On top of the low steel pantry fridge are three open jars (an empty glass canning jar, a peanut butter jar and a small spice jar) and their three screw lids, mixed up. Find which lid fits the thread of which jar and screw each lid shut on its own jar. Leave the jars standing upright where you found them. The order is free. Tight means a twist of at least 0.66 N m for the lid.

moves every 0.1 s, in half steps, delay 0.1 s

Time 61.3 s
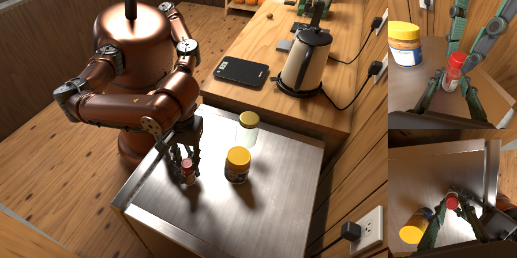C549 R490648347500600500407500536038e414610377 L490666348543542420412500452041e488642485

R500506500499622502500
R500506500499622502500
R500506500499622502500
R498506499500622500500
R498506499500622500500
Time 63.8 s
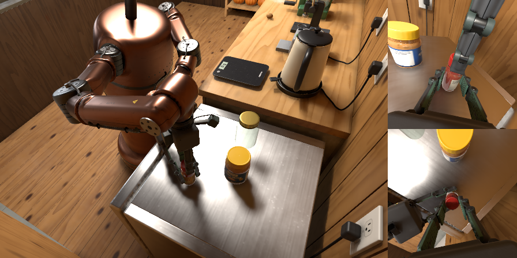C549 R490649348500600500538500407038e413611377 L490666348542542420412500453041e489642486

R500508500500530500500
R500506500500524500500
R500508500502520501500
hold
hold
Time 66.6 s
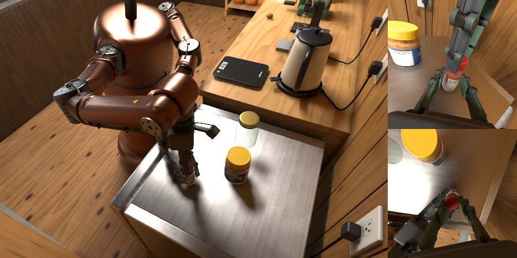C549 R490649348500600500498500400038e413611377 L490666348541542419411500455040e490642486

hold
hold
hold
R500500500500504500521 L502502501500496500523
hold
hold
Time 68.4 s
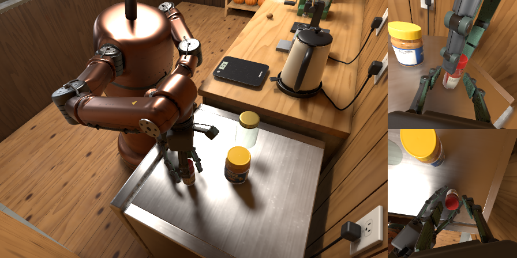C549 R490650347502600500496500400059e412612376 L489665350543543421412500452067e490642486

R496504502496512449500 L458456587
R492500505494518440500 L453450595
R492500505493522438500 L453450598
R491498507492526439500 L458454594
R493498508494524448500 L464464581
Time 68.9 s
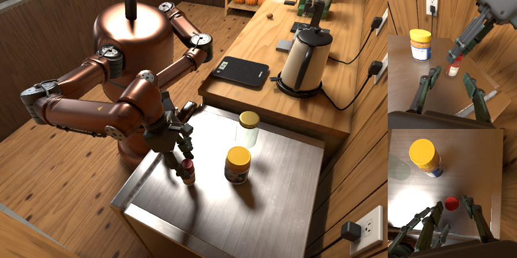C549 R490651347536593493485498401059e389612377 L481656367543542420412500452067e503639492

R494498506494522459466 L473472565
R497498505497514473500 L483482541
hold
hold
hold
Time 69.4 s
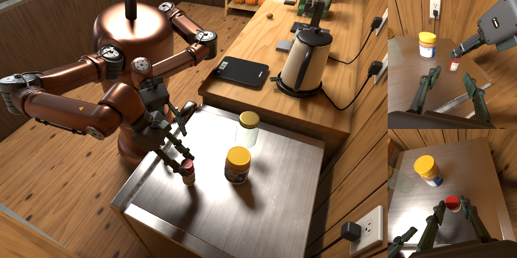C549 R489651348554583485473500404040e371608384 L477652377543542420412500452067e508637494

hold
hold
hold
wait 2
R503494495
R507488488498498499500
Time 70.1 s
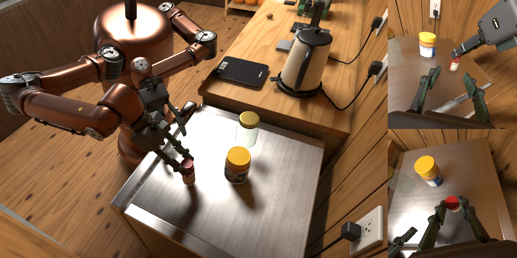C549 R489651348555582485473500404037e370608384 L476652377543543421412500452067e508637494

R520482470498490499500
R533480452498480499500
R545484432500470500500
R554492418500464500500
R556498410498462499500
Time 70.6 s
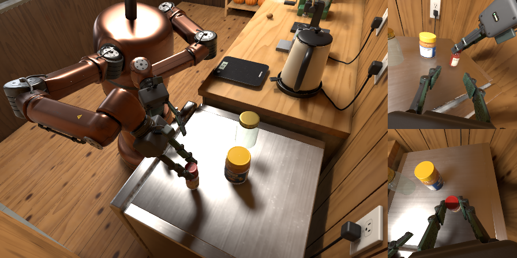C549 R493648342556582490482500402037e377611381 L476652377543543421412500452067e508637494

R555500407498460499500
R551504414497464498500
R545506429497470498500
R533510452497482498500
R521512473
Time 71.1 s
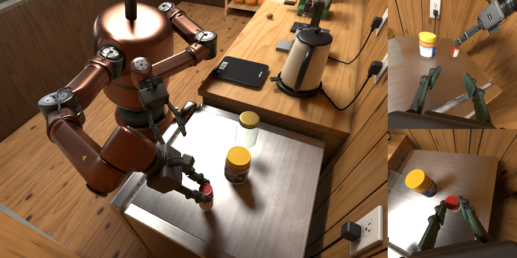C549 R503649324557582506508501400037e402619374 L476652377543543421412500452067e508637494

R510510487497496501500
R503508495
hold
R500504500500500500523
hold
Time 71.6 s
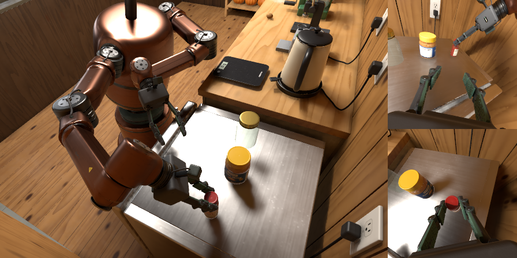C549 R506651320556582507513500401037e409621374 L476652377543543421412500452067e508637494

hold
R501498503
hold
hold
hold
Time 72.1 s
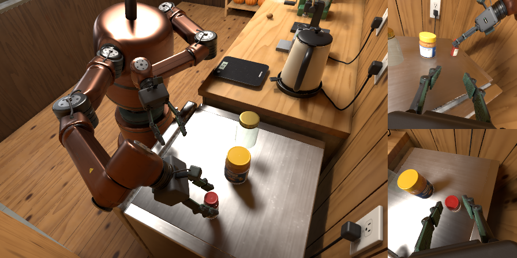C549 R506652320557582507513500401060e409621374 L476652377543543421412500452067e508637494

hold
R490484501500500500506
R477468500
R460444504499500502500
R443426513499500506500
R429414530497500512500
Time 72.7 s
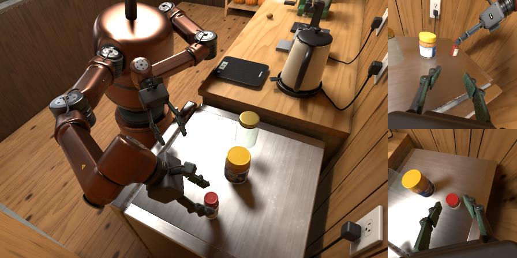C549 R502647320556582507513500401066e407620374 L476652377543543421412500452067e508637494

R420410541497500517500
R424420546499500518500
R437438544500500516500
R458462531500500512500
hold
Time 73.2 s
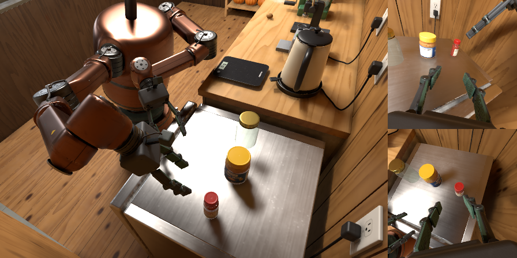C549 R489631328548587506512500401066e399612376 L476652377543543421412500452067e508637494

hold
hold
hold
hold
hold
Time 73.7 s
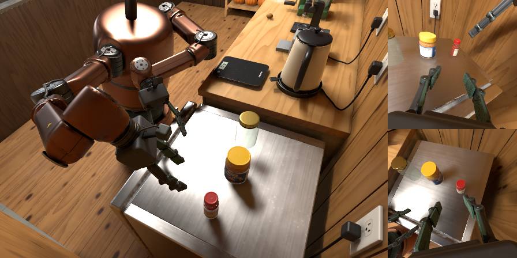C549 R487630329546588506513500401066e398611377 L476652377543543421412500452067e508637494

hold
hold
hold
hold
hold
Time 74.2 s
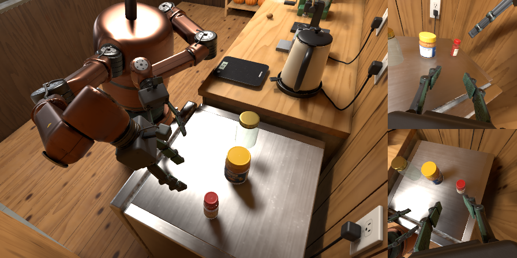C549 R487630329546589506513500401066e398611377 L476652377543543421412500452067e508637494

done
